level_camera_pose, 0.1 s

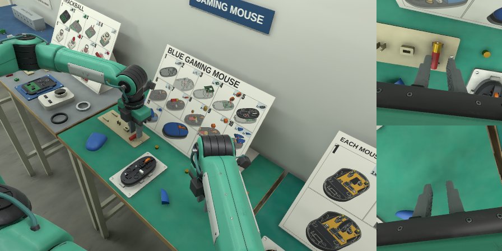R 89 634 393, 0 100 0, 50 0 -87, 23. L -135 641 662, -1 100 0, 75 1 -66, 25. Camera 1478, 5 67 74, 100 -7 0
R522659348500600500550500413023 L466660416499600500575501434025

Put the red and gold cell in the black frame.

R522658348 L466662417499600500575501434025
